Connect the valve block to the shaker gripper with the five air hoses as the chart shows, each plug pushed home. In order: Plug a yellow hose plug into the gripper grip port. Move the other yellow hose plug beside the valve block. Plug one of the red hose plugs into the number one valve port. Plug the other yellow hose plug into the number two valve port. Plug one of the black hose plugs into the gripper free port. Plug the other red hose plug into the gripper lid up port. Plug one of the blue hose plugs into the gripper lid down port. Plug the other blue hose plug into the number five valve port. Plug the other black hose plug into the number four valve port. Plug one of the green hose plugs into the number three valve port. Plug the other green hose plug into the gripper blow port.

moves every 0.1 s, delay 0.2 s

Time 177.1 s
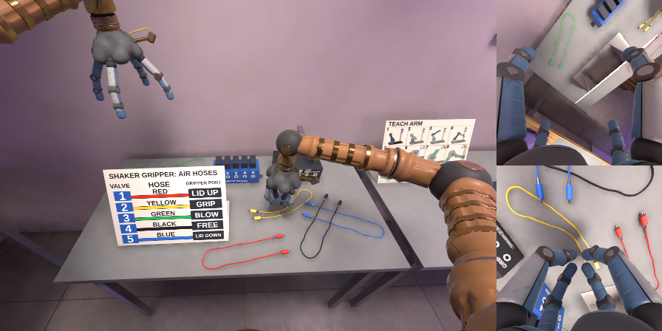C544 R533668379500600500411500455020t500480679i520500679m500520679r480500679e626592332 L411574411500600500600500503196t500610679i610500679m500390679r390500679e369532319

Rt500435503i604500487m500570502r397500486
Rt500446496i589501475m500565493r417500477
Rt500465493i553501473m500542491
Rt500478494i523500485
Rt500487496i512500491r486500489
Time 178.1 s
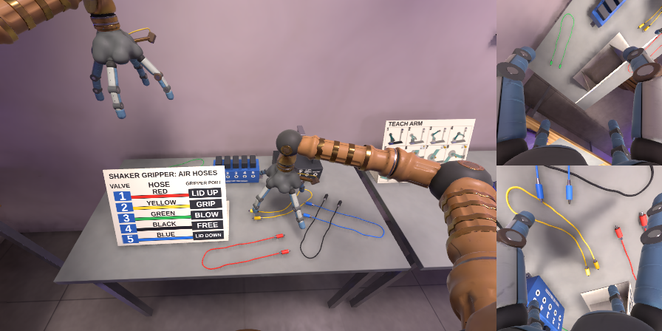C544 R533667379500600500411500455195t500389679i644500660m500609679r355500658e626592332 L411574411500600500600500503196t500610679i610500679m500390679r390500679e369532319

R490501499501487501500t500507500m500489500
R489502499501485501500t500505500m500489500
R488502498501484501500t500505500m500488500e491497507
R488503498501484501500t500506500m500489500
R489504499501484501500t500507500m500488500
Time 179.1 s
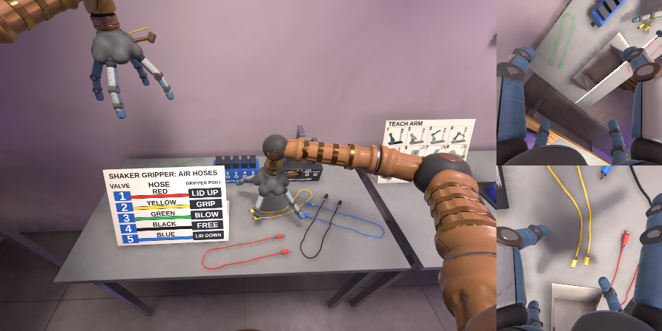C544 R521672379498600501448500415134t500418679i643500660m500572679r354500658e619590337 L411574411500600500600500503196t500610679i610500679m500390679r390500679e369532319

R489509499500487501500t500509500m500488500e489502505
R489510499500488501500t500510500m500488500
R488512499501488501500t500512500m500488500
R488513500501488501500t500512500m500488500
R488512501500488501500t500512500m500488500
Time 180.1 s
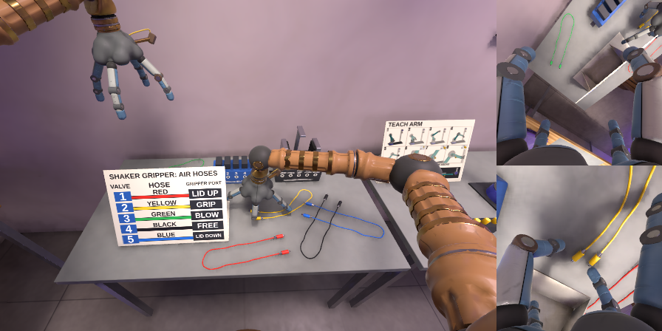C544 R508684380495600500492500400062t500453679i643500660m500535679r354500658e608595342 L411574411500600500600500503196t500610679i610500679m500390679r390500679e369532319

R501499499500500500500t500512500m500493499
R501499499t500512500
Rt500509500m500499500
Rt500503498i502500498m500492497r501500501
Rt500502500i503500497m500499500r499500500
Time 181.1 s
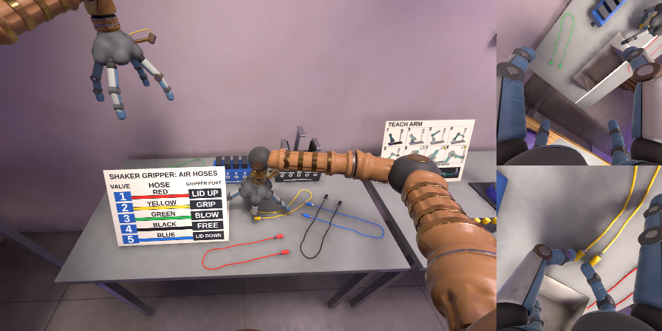C544 R508685380495600500493500400015t500481677i640500663m500515675r357500660e607596342 L411574411500600500600500503196t500610679i610500679m500390679r390500679e369532319

R501504500t500499502i503500497m500504502
R501504500i505500496
R501504500i503500497
R501504500501500500500
R501504500r498500498e497500502
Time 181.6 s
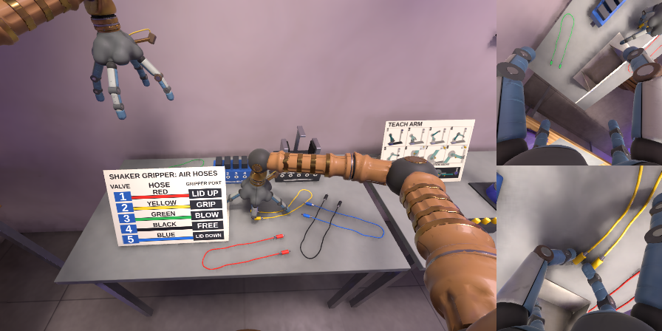C544 R508688380495600500493499400023t500478679i645500659m500521679r356500659e607597342 L411574411500600500600500503196t500610679i610500679m500390679r390500679e369532319

R501504500
R501503499
R501499499t500499500
hold
hold
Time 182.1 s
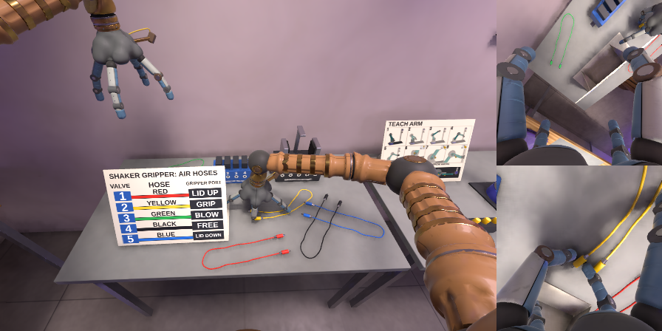C544 R508688381495600501493501400023t500479679i646500657m500521679r356500659e607597342 L411574411500600500600500503196t500610679i610500679m500390679r390500679e369532319

hold
Rr497500497 L501499498
hold
Rt500504500m500496500r498500498
Rt500505500
Rt500505500m500495500
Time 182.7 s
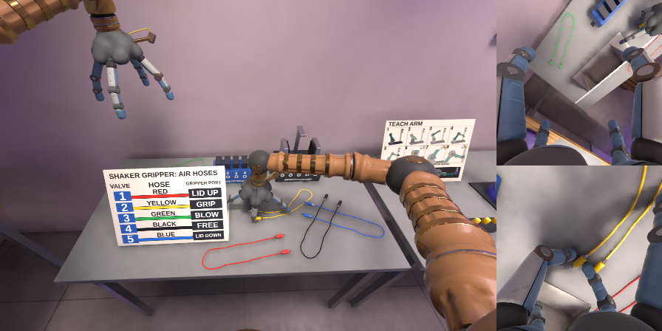C544 R508688380495600501493500400023t500478679i646500657m500521679r356500660e607597342 L411574411500600500600500503196t500610679i610500679m500390679r390500679e369532319

Rt500505500m500495500
Rt500505500m500495500
Rt500505500m500495500
Rt500502499m500497498
Rt500507495i496500504m500489493r500500499
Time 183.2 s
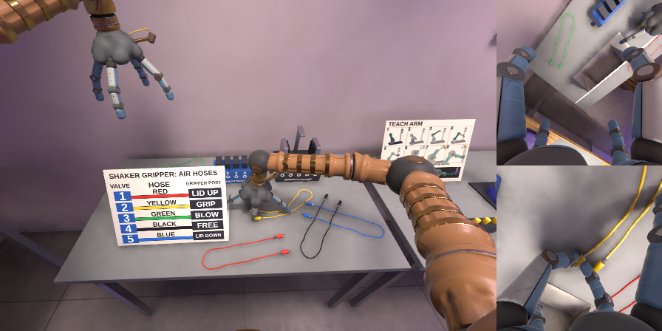C544 R508688380495600501493500400010t500486679i646500657m500515680r357500660e607597342 L411574411500600500600500503196t500610679i610500679m500390679r390500679e369532319

Rt500512492i493500506m500482488r504500503
Rt500514491i492500506m500480487r507500505
Ri492500506r506500505
Ri492500506m500481488r504500503
Ri492500505
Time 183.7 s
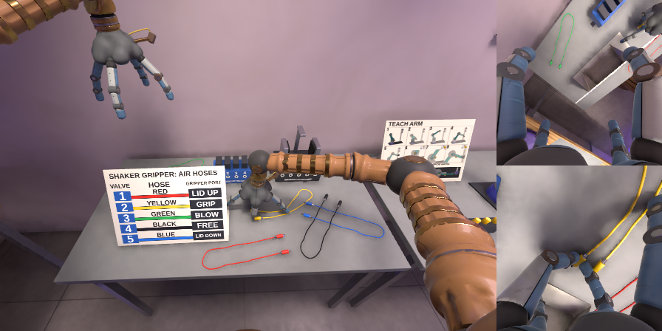C544 R508688380495600501493500400006t500487678i638500664m500513678r367500668e607597342 L411574411500600500600500503196t500610679i610500679m500390679r390500679e369532319

Ri492500505r502500501
Ri492500505
R501498499i492500505r502500501
R501496498i491500505r504500502
R501494498i493500504r505500503
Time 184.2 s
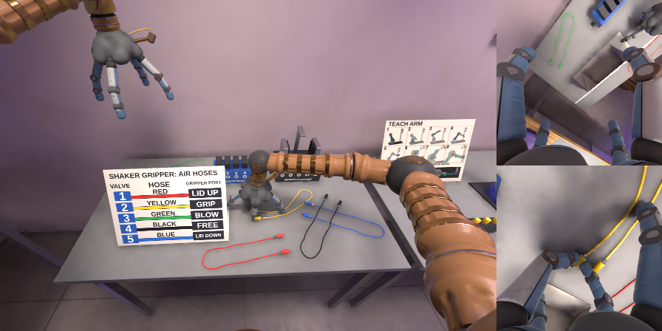C544 R508688380495600501493500400006t500487678i625500673m500513678r371500671e607597342 L411574411500600500600500503196t500610679i610500679m500390679r390500679e369532319

R502493498i495500502r505500503
R502491499i496500501r505500503
R502490499
R503491498
R503491499
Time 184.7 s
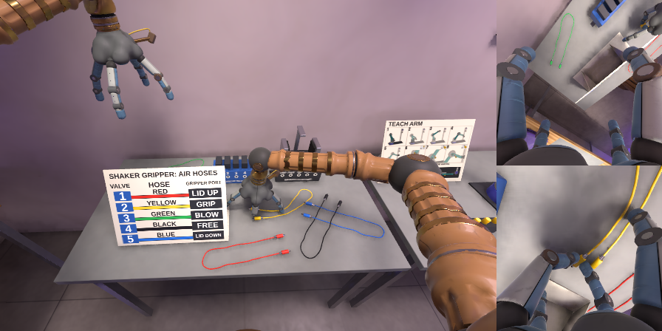C544 R508685380495600501493500400006t500487678i616500676m500513678r377500675e608595342 L411574410500600500600500503196t500610679i610500679m500390679r390500679e369532319

R502491500
R502493500
R501496500
R501498500
hold
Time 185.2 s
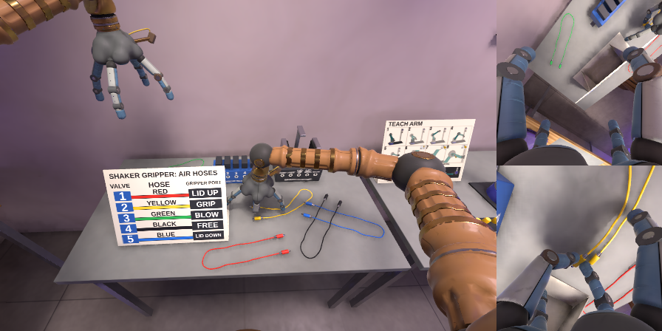C544 R509681380495600501493500400006t500487678i616500676m500513678r379500675e609593342 L411574411500600500600500503196t500610679i610500679m500390679r390500679e369532319

hold
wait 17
R505494500500504501500t500512493i499500501m500482489
R510489501501508501500t500510494m500485491
R517483502501511502500t500509495m500486492
R520479502501514503500t500508495m500488493
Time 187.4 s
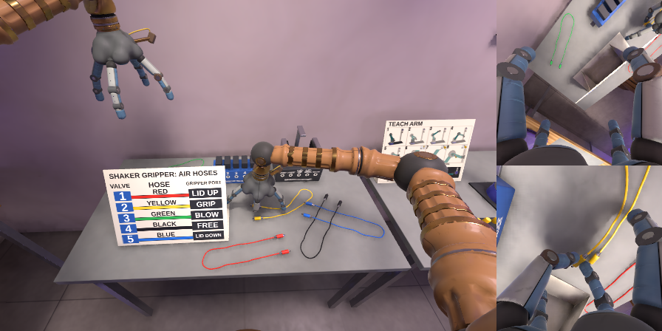C544 R511679381494600501488500401006t500487678i616500677m500513678r379500675e610593342 L411574410500600500600500503196t500610679i610500679m500390679r390500679e369532319

R522478504501516503500t500508496m500488494e522494489
R522480505501516503500t500507496m500489494
R521482507501515503500
R519484508501515503500m500490494
R516486510501516503500
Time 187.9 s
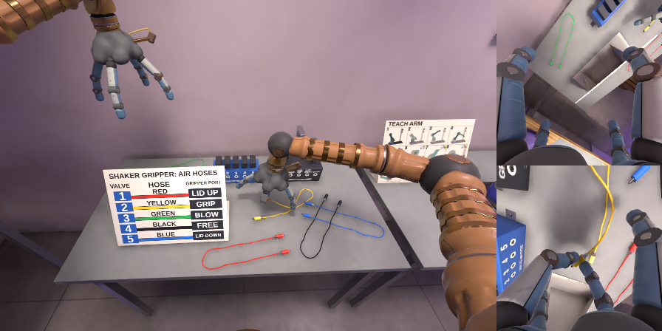C544 R521668384490599506461501408007t500487678i615500677m500513678r379500675e622590336 L411574411500600500600500503196t500610679i610500679m500390679r390500679e369532319

R514488511501516503500m500490495e510499493
R512491512502515503500
R511494514503515503500
R510496516503515503500
R511496517504515503500
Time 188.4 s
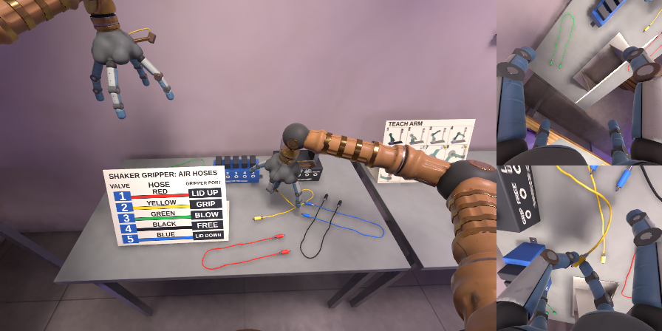C544 R529662391486598512435501424007t500487678i615500677m500514679r379500675e629590330 L411574411500600500600500503196t500610679i610500679m500390679r390500679e369532319

R512495518504515503500
R513495519504515503500e503502497
R513497520505515503500
R513498520505515502500
R511498520504515502500
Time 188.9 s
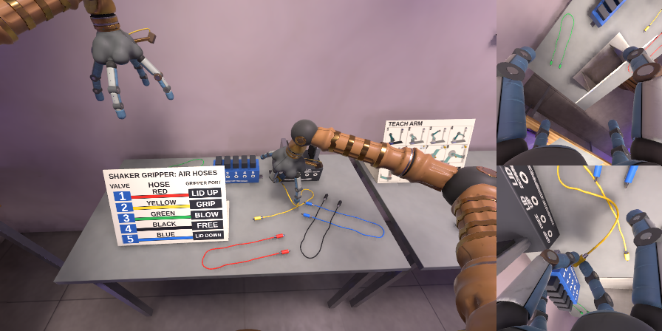C544 R535660402486596523416501446007t500487678i615500677m500514679r379500675e632592327 L411574411500600500600500503196t500610679i610500679m500390679r390500679e368532319

R510499520504515503500
R507501521504511502500
R504501522502507500500
R499503525501505500500e485499513
R496505526502504500500
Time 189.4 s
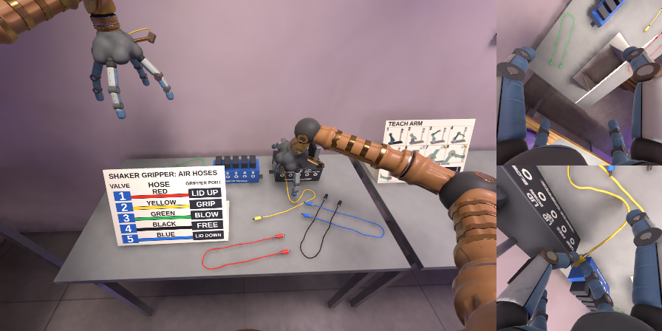C544 R540660414489594532405499469007t500487678i615500677m500514679r379500675e632595326 L411574411500600500600500503196t500610679i610500679m500390679r390500679e368532319

R496505520502503500500
R497503513501502500500
R499501506501501500500
hold
hold
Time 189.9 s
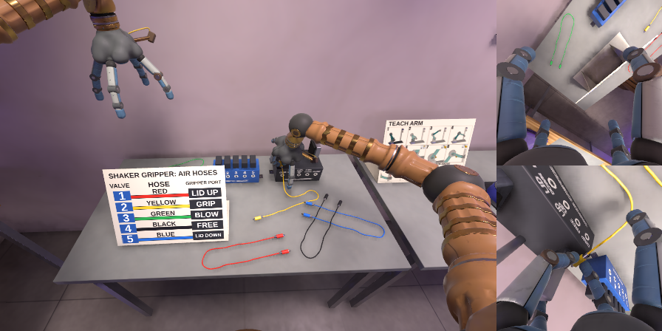C544 R539662425491594534403500475007t500487678i615500677m500514679r379500675e625595332 L411573410500600500600500503196t500610679i610500679m500390679r390500679e369532319

hold
hold
hold
R500500499501500500500
R500501498t500506497m500490494
R501502497501500500500
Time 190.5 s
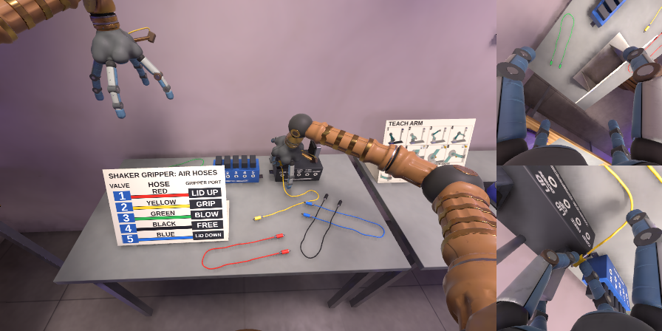C544 R539662426491593535403500475007t500487678i615500677m500514679r379500675e625595332 L411573410500600500600500503196t500610679i610500679m500390679r390500679e369532319

R501503498502500501500
R500503498502500501500
R500503498
R500503498501500500500
R500504499
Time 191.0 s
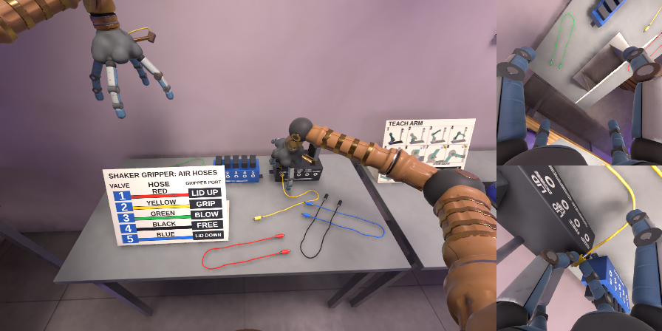C544 R539664425490592537403500475007t500486679i615500677m500513678r379500675e626597331 L411573410500600500600500503196t500610679i610500679m500390679r390500679e369532319

R499504499
R499505498
R500506498
R500499499500500500500
hold
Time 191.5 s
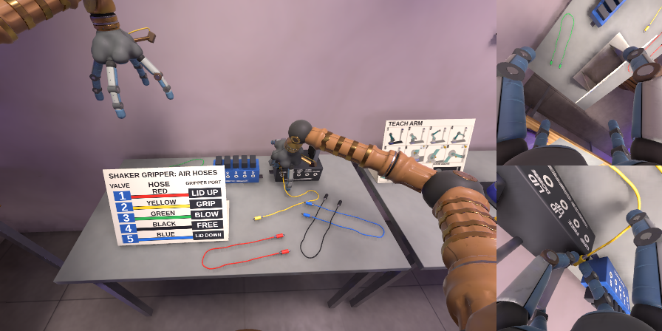C544 R539665426490592538403500475007t500487679i615500677m499513678r379500675e625598331 L411573411500600500600500503196t500610679i610500679m500390679r390500679e369532319

R500500499
Rt500507496m501491496
hold
hold
hold
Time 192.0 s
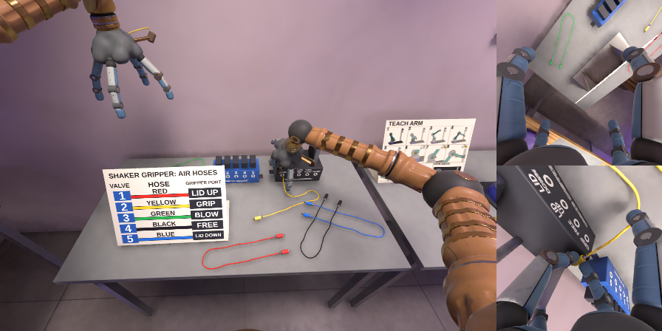C544 R539665425490592538403500475007t500487679i615500677m499513678r379500675e625598330 L411573411500600500600500503196t500610679i610500679m500390679r390500679e369532319

R501501498
hold
R500502498
R500502499
hold
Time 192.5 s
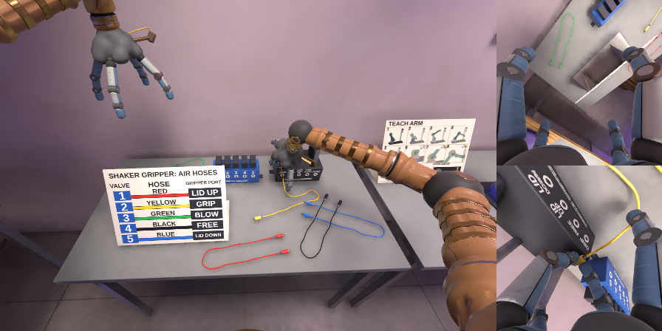C544 R539665425490592538403500475007t500487679i615500677m499513679r379500675e626598330 L411573411500600500600500503196t500610679i610500679m500390679r390500679e369532319

Rm501490494
hold
hold
R501498497
R501498494
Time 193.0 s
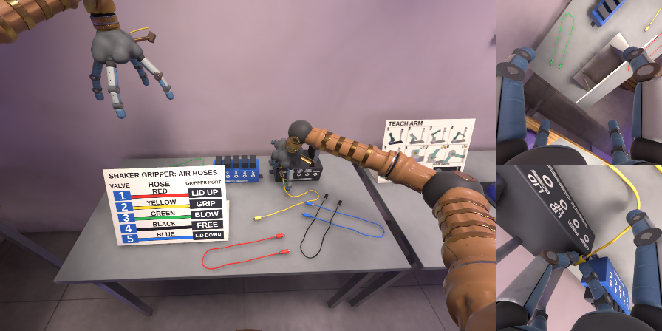C544 R539665425490592538403500475007t500487678i615500677m499513678r379500675e626598330 L411573411500600500600500503196t500610679i610500679m500390679r390500679e369532319

R501498491500502499500
R501498487501503497500
R499499485501504494500
R499501484500505493500
R499503485500505493500
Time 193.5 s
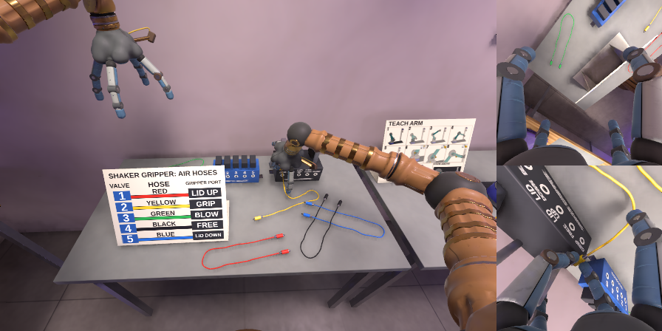C544 R539665421494592539403504478007t500487678i615500677m499513678r379500675e627598329 L411573410500600500600500503196t500610679i610500679m500390679r390500679e369532319

R501504487501504493500
R502505490501504493500
R503506494500504494500
R502506496500503495500
R502508497500502496500
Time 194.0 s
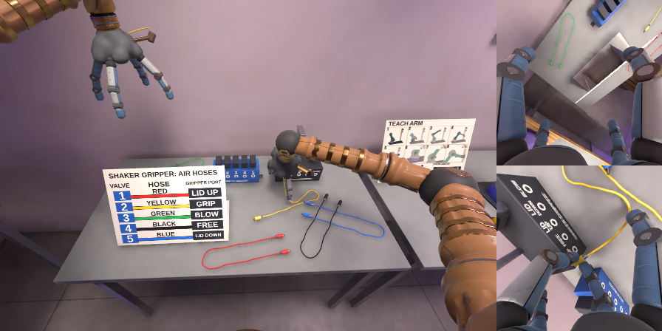C544 R540667414509591540402516486007t500487678i615500677m499513678r379500675e623597332 L411573411500600500600500503196t500610679i610500679m500390679r390500679e369532319

R503510498500502496500
R503512499500502496500e491501505
R502513499499502497500
R501514500499501497500
R501512500500501497500
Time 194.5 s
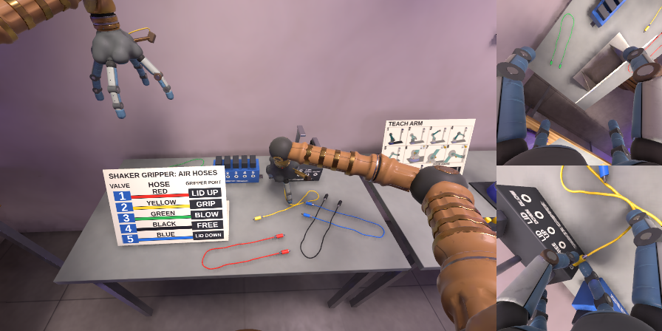C544 R542673414518590539403524491007t500487678i615500677m499513678r379500675e620598334 L411574411500600500600500503196t500610679i610500679m500390679r390500679e369532319

R501509500
R501505499
hold
R501501499
hold
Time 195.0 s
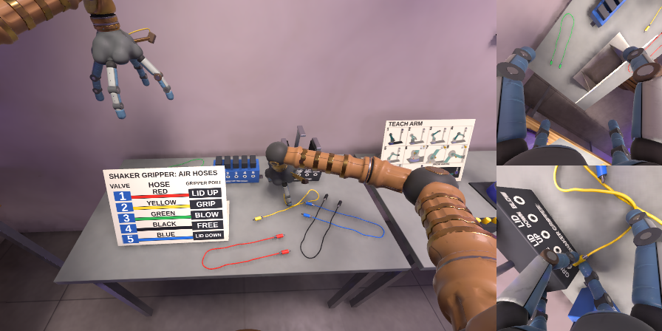C544 R542678414522590538404527492007t500487678i615500677m499513678r378500675e617600336 L411574411500600500600500503196t500610679i610500679m500390679r390500679e369532319

hold
hold
hold
hold
hold
hold
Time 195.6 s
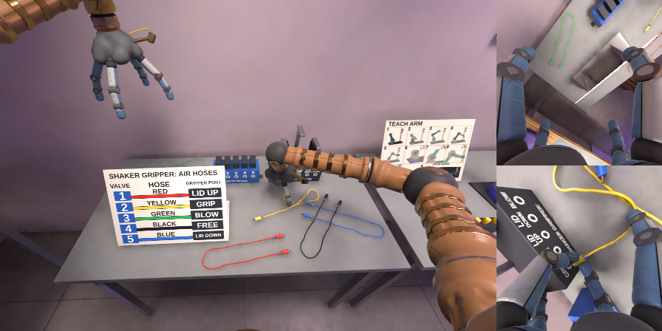C544 R542678414522590538404527492007t500487678i615500678m499513678r378499675e617600336 L411574411500600500600500503196t500610679i610500679m500390679r390500679e369532319

hold
Rt500509495i503500499m501487492r500501500
R501501500t500514492m501481488
Ri502501499m501480488
R502501500501501500500m501481488
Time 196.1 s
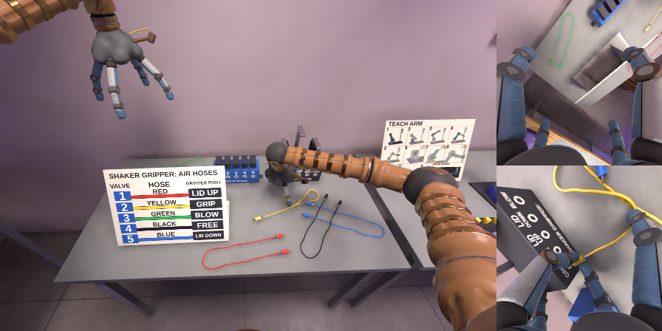C544 R542678414522590538404527492006t500487678i615499678m499513678r378500675e616600336 L411574411500600500600500503196t500610679i610500679m500390679r390500679e369532319

R503500500t500509495i502501499m501487492r500500499
R503500500t500504498i506501497m500493497r497500498
Rt500501500i509500495m500498499
R502501501t500502499i510500495m500496498r496500498
R500499499500500500500t500504498i508500496m500494497
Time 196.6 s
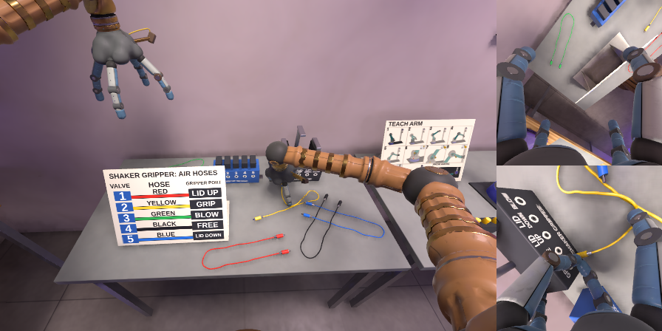C544 R542678415522590538404527493000t500492676i617500677m500507675r377500674e616600336 L411574411500600500600500503196t500610679i610500679m500390679r390500679e369532319

Rt500505497i504500498m500493496r499500499
Rm500492495
Rt500506496i498500501m500491494r501500500
R501499499t500507496i497500501m500490494r503500502
Ri496500502m500489493r504500502
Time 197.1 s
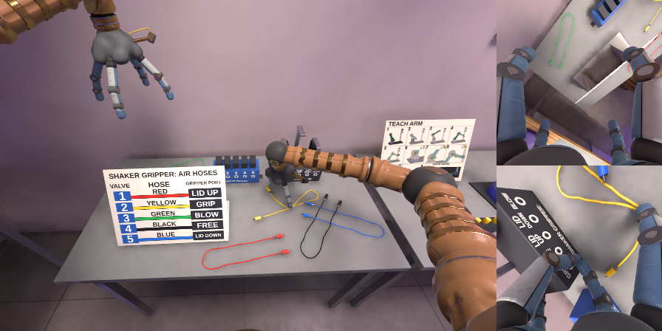C544 R542678415522590538404527493000t500492676i626500672m500507675r374500672e616600336 L411574410500600500600500503196t500610679i610500679m500390679r390500679e369532319

Rt500497503i522500485m500505504r480500485
Rt500500503m500502504
Rt500502502m500501503r482500487
R500497498t500504500m500496501
R499494498t500505497i500500499m500493496r499500500
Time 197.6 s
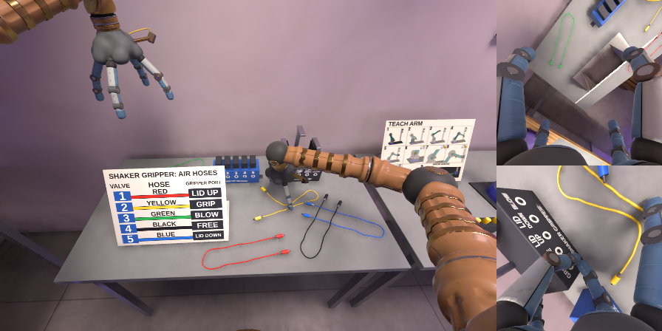C544 R542678415522590538404527493000t500490679i641500662m500510678r361500663e616600336 L411574410500600500600500503196t500610679i610500679m500390679r390500679e369532319

R499490497t500511494i496500503m500484491r507500506
R499486496t500516490i492500506m500477485
R499486495499499501500i492500506m500478486r510500508
R499487494498498503500i492500506r506500505
R500488493497498504500i492500506r504500503
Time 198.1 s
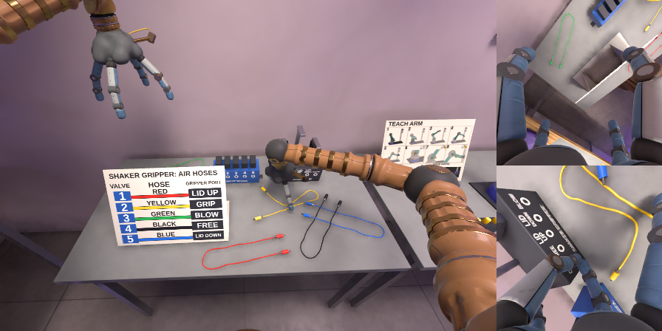C544 R542674414522590538404527493000t500494679i642500661m500508679r361500664e617599336 L411574410500600500600500503196t500610679i610500679m500390679r390500679e369532319

R501489492496497504500i492500505r503500502
R501490491496497504500i492500505
R502491490496498504500i492500505
R503491488496498504500i492500505r501500501
R504490487496497504500i491500504r502500501
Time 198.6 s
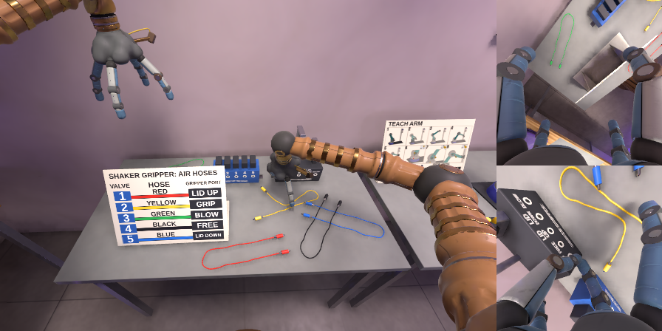C544 R541668410515593534403520487000t500494679i629500670m500507679r370500670e621597334 L411574410500600500600500503196t500610679i610500679m500390679r390500679e369532319

R505491486496497504500i492500504r501500500
R505493485496497504500i494500503e510497493
R506494484496498504500
R505495482496497504500
R505497483496497503500
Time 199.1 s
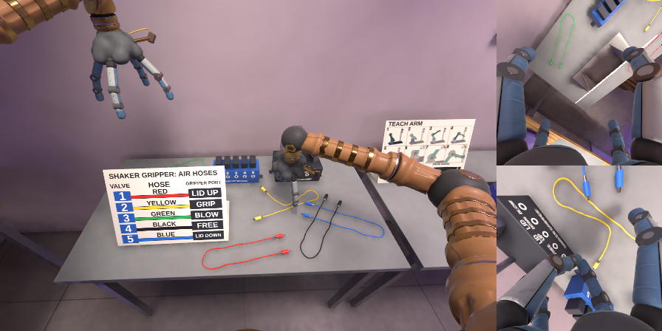C544 R543664403506596527403512481000t500494679i617500676m500507679r376500674e628596329 L411574411500600500600500503196t500610679i610500679m500390679r390500679e369532319

R503497487497498502500r494500496
R502498491498499502500
R501499496499500501500
hold
hold
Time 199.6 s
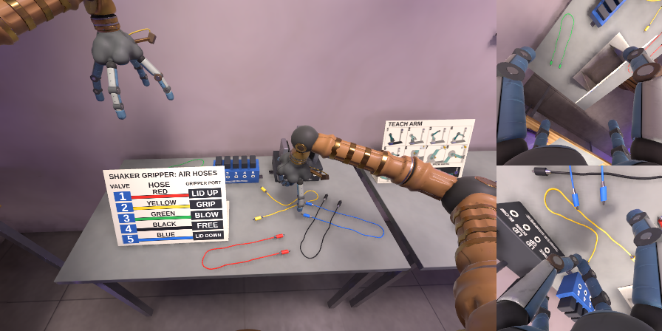C544 R545663395500597522403505476000t500494679i615500677m500507679r377500675e633597324 L411574411500600500600500503196t500610679i610500679m500390679r390500679e368532319

hold
R499500497499497500500t500511492i504500498m500483488r490500494
R497501495499493500500t500499497i516500491m500497495r491500494
R496503493498489499500t500487500i522500487m500511499r485500489
R495505491497486499500t500484502i524500484m500515501r481500485
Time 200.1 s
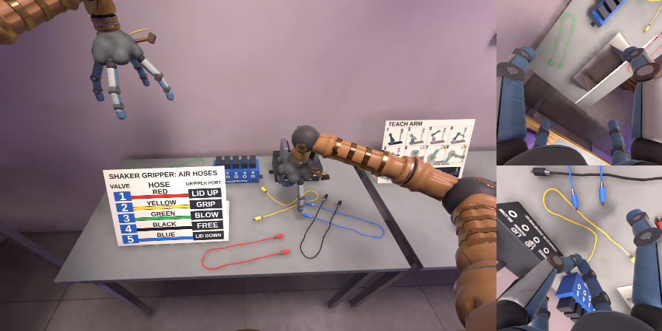C544 R544663395499598521403505475000t500494678i616500677m500507679r375500674e633597324 L411574411500600500600500503196t500610679i610500679m500390679r390500679e368532319

R494505491497485499500t500488502i517500488
R494504492498485499500m500508502
R493504492498485500500r496500497
R492505491497485500500e496496505
R492506490497485499500
